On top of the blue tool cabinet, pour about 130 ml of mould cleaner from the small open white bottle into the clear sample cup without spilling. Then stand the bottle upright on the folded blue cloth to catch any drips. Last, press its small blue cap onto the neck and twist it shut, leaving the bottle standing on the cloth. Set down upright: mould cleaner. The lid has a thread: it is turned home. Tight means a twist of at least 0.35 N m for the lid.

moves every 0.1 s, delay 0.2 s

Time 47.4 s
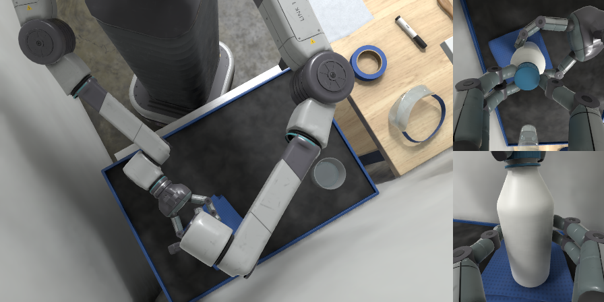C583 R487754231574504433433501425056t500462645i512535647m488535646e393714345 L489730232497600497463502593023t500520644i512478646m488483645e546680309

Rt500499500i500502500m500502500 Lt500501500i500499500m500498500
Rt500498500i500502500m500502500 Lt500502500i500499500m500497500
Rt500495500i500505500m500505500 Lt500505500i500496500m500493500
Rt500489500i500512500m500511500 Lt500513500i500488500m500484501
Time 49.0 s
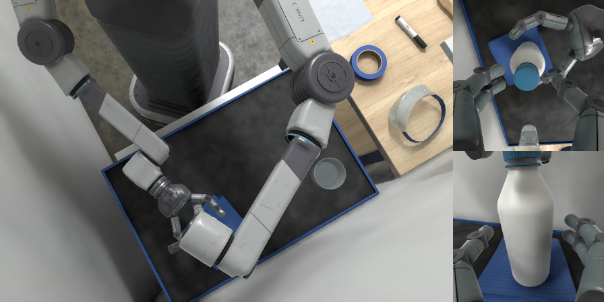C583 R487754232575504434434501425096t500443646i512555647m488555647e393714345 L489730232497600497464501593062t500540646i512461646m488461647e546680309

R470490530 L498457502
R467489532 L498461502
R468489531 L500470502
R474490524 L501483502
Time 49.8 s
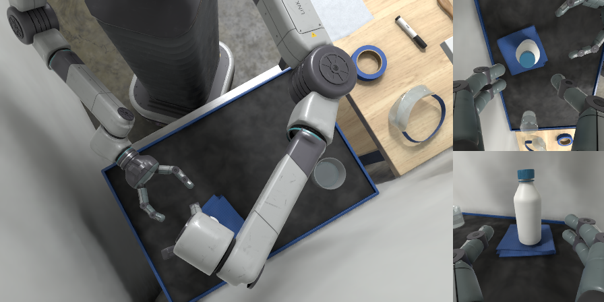C583 R465749251575504434434501425096t500443646i512555647m488555647e370741370 L489709232497600497464501593062t500540646i512461646m488461647e545672307

R499498502
hold
L499498502
L499498502
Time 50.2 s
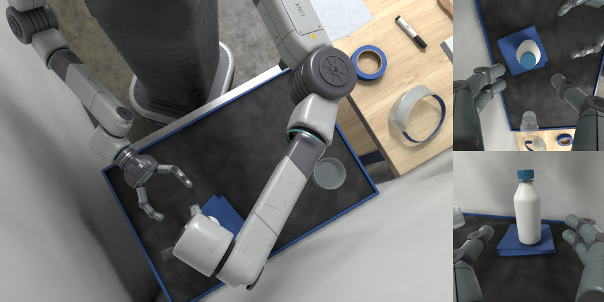C583 R465749251575504434434501425096t500443646i512555647m488555647e369741371 L489710232497600497464501593062t500540646i512461646m488461647e544672307

R500498500 L498498502
hold
L499498502
hold
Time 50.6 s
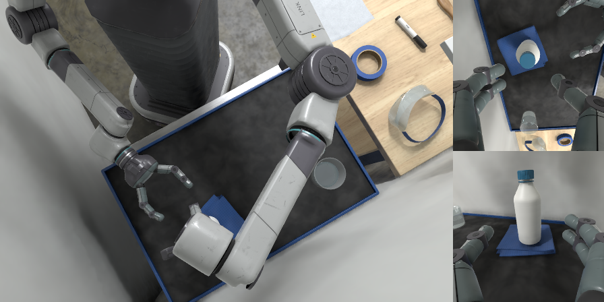C583 R465749250575504434434501425096t500443646i512555647m488555647e369741370 L489709232497600497464501593062t500540646i512461646m488461647e544672307

hold
hold
hold
hold
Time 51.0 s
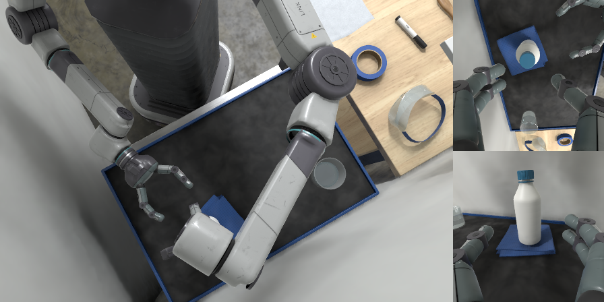C583 R465749250575504434434501425096t500443646i512555647m488555647e369741370 L489709232497600497464501593062t500540646i512461646m488461647e545672307

hold
hold
hold
hold
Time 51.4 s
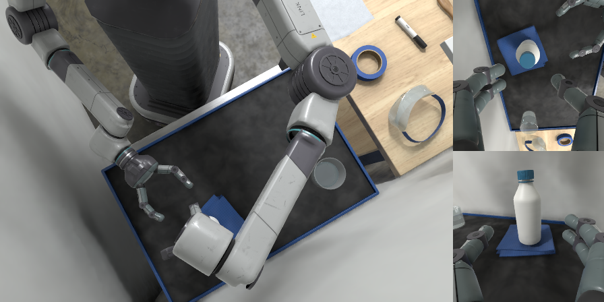C583 R465749250575504434434501425096t500443646i512555647m488555647e369741370 L489709232497600497464501593062t500540646i512461646m488461647e545672307

hold
hold
hold
hold
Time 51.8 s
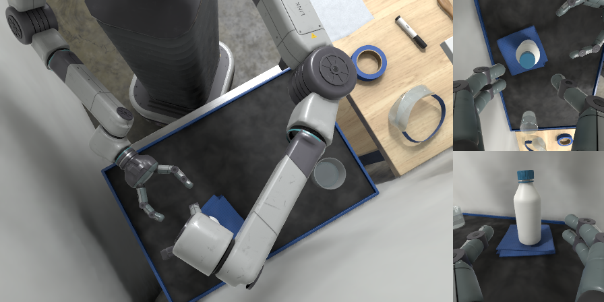C583 R465749250575504434434501425096t500443646i512555647m488555647e369741370 L489709232497600497464501593062t500540646i512461646m488461647e545672307

hold
hold
hold
hold
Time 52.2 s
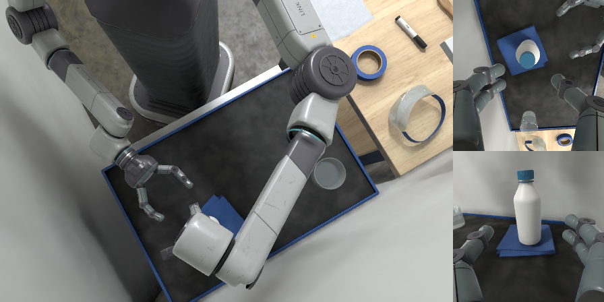C583 R465749250575504434434501425096t500443646i512555647m488555647e369741370 L489709232497600497464501593062t500540646i512461646m488461647e545672307

done
